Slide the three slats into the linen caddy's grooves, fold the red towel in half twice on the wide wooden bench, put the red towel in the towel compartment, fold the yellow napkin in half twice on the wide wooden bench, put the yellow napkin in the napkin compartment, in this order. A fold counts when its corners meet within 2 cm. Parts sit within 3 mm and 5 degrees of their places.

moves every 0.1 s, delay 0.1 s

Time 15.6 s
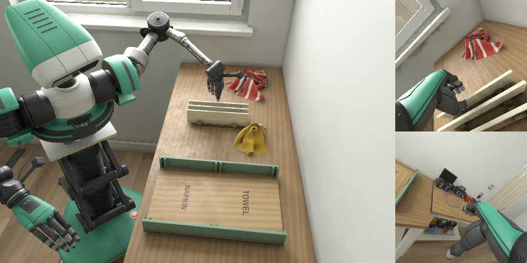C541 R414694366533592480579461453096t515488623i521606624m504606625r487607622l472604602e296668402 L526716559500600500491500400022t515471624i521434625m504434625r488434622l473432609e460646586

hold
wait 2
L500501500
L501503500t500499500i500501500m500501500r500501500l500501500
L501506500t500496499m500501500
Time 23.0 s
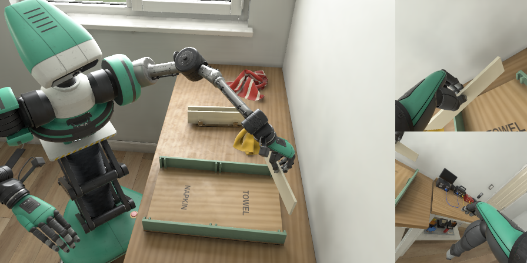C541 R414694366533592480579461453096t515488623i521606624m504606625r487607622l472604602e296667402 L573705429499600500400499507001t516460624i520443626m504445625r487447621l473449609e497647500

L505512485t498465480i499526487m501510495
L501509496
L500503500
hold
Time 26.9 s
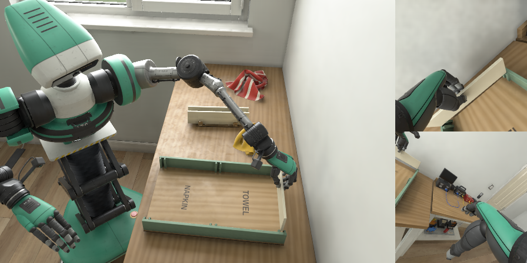C541 R415694366533592480579461453096t515488623i521606624m504606625r487607622l472604602e296667402 L573714427503600499403504524001t515460624i521444625m504445625r487447621l473448609e498651502

L500501500
L500501500501500500500
hold
hold
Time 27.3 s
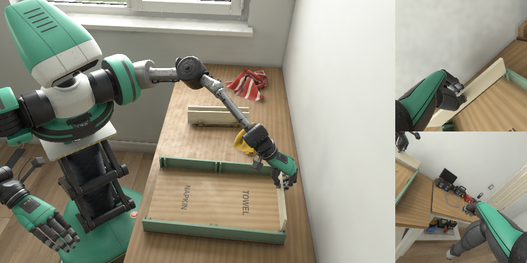C541 R415694366533592480579461453096t515488623i521606624m504606625r487607622l472604602e296667402 L573715427503600501403503523001t515460624i521444625m504445625r487447621l473448609e498651501

hold
L499500500
L499500499
L500501499499500499500
L500502499
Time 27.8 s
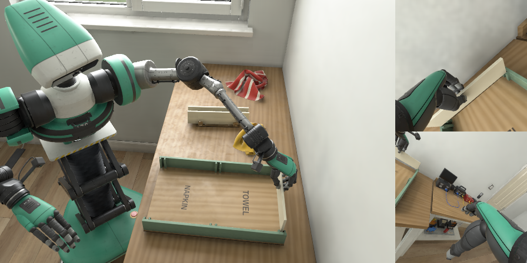C541 R415694366533592480579461453096t515488623i521606624m504606625r487607622l472604602e296667402 L573715427504600500403504523001t515460624i521444625m504445625r487447621l473448609e498651501

L500502501498500500500
L500502501
L500502501
L499503501
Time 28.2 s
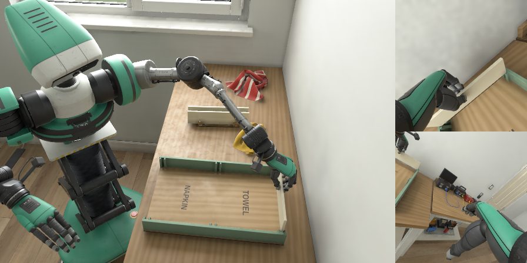C541 R415694366533592480579461453096t515488623i521606624m504606625r487607622l472604602e296667402 L573716427504600498403504523001t515460624i521444625m504445625r487447621l473448609e498652501

L499503501
L500502500
L500502500
L499501500
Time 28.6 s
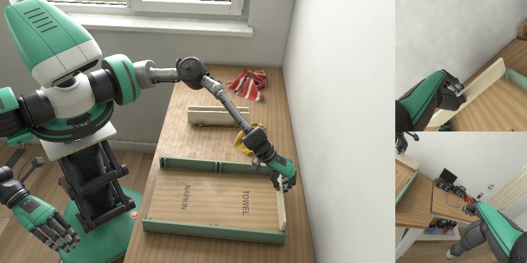C541 R415694366533592480579461453096t515488623i521606624m504606625r487607622l472604602e296667402 L573718427504600498403504523001t515460624i521444625m504445625r487447621l473448609e499652501

hold
hold
L500500501
L500501501
L500503501
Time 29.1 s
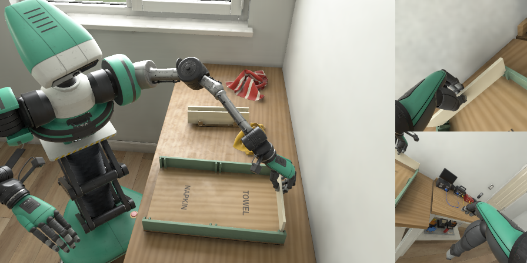C541 R415694366533592480579461453096t515488623i521606624m504606625r487607622l472604602e296667402 L573719427504600498403504523001t515460624i521444625m504445625r487447621l473448609e499652502

L500505500499500501500
L500506500
L500506500t498465481l499502499
L500506500
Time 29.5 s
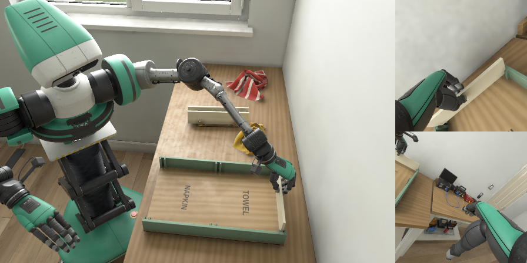C541 R415694366533592480579461453096t515488623i521606624m504606625r487607622l472604602e296667402 L573721427503600497403504523001t515460624i521444625m504445625r487447621l473448609e499653501

L500506500
L500506501
L500506501
L500506501500500501500
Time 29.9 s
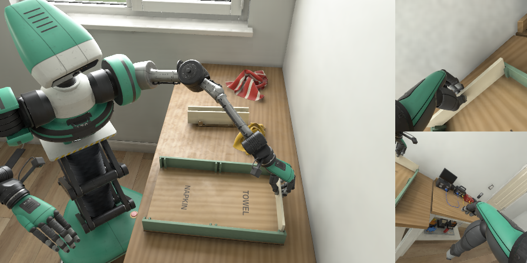C541 R415694366533592480579461453096t515488623i521606624m504606625r487607622l472604602e296667402 L573724427503600497403504523001t515461624i521444625m504445625r487447621l472449608e499655501

L499506500l501501500
L499506500
L500506501
L500505501
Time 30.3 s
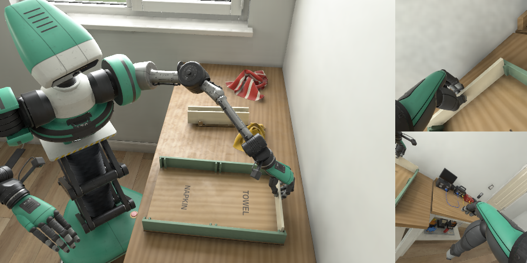C541 R415694366533592480579461453096t515488623i521606624m504606625r487607622l472604602e296667402 L573727427502600498403503523001t515461624i521444625m504445625r487447621l472449609e499656500

hold
L500501500
L500501500
hold
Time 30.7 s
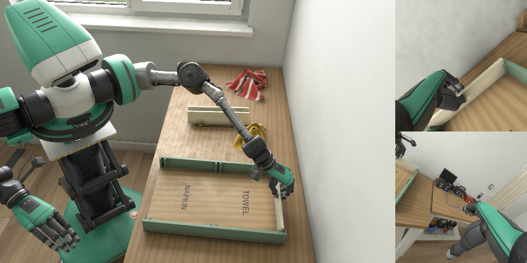C541 R414694366533592480579461453096t515488623i521606624m504606625r487607622l472604602e296667402 L573728427502600497403503523001t515461624i521444625m504445625r487447621l473449608e499656500

hold
L500502501l502502499
L500503501
L500504500
L500505500
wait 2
L500503500
L500501500
L500499500
L500498500
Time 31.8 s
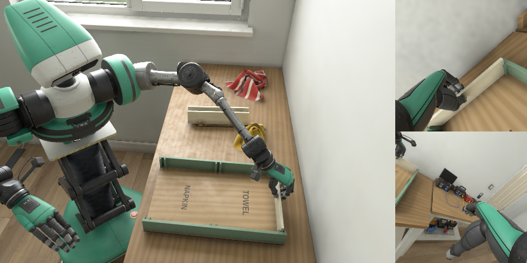C541 R415694366533592480579461453096t515488623i521606624m504606625r487607622l472604602e296667402 L573728427502600498403503523001t515461624i521444625m504445625r487447621l473449608e499656500

L500497500
L500496501
L500496501
hold
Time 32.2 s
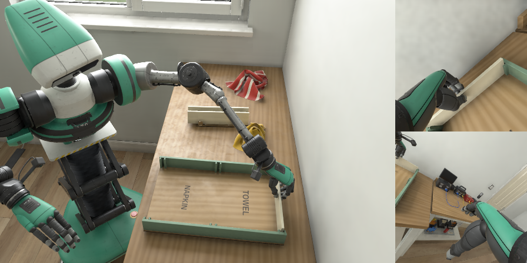C541 R415694366533592480579461453096t515488623i521606624m504606625r487607622l472604602e296667402 L573727427502600497403503523001t515461624i521444625m504445625r487447621l473449608e499656501

hold
hold
L500501500
L500502500
L500503501
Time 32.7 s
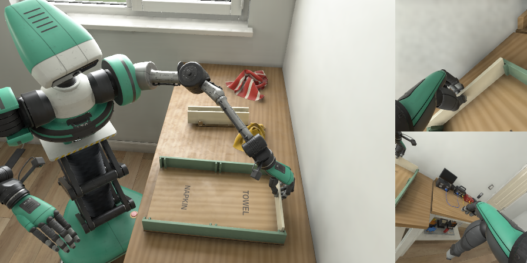C541 R415694366533592480579461453096t515488623i521606624m504606625r487607622l472604602e296667402 L574727427502600497403503523001t515461624i521444625m504445625r487447621l473449608e499656500

L500503501i498526486l500501500
hold
Lt498473487i499520490m500507497
Lt498490497i499507498m500502499r500501500
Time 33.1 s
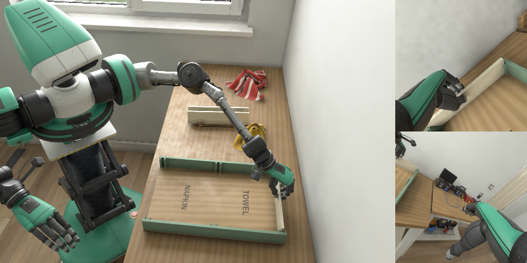C541 R414694366533592480579461453096t515488623i521606624m504606625r487607622l472604602e296667402 L574728427502600497403503523001t515461624i519444625m504445625r487447621l473449609e499657500

Lt500501500i500499500m500499500r500499500l500499500
L500500501t500501500i502498500r500498500l500498500
Lt500501500i501498500m500498500r500498500
Lt500502500i500498500m500498500r500497500l500497500
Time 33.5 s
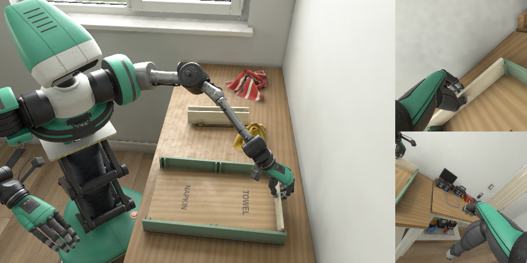C541 R415694366533592480579461453096t515488623i521606624m504606625r487607622l472604602e296667402 L574728427502600498403503523006t515463625i521441626m504443625r487445621l473447609e499657500

L500500500t500506500i500495500m500494500r500493500l499494500
Lt500507500i500494500m500494500r500492500l500491500
Li500497500
L500498500t500502500l500493501
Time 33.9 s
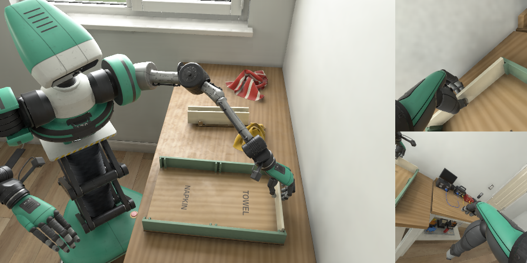C541 R415694366533592480579461453096t515488623i521606624m504606625r487607622l472604602e296667402 L574728427502600498403503523018t515470625i521436626m504437625r487437621l472438609e499657500

L500494500
L500487500t500501500m500499500r500499500l500496500
L499476500
L498467503500498500500
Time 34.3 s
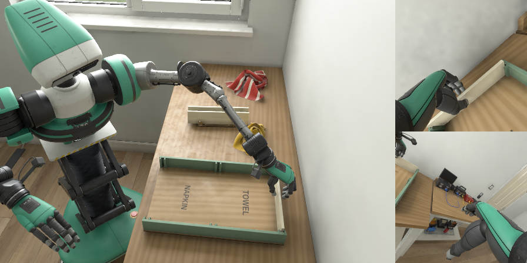C541 R415694366533592480579461453096t515488623i521606624m504606625r487607622l472604602e296667402 L574720427502600497403503523019t515471625i521437626m504436625r487436622l472434609e499654501

L493470516500493500500
L489478531500488501500
L486487540500485501500
L484495543500484501500
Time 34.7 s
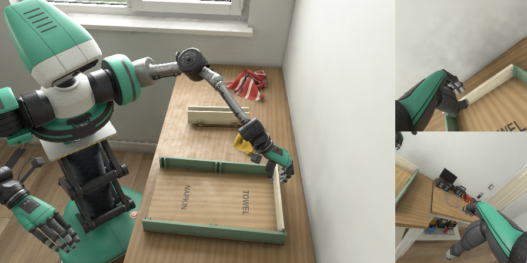C541 R414694366533592480579461453096t515488623i521606624m504606625r487607622l472604602e296667402 L568712440502600497400503504019t515471625i521437626m504436625r487436622l472434609e499645512

L483499544501483501500
L484500544501482501500
L484500544501482501500
L484500545501482501500
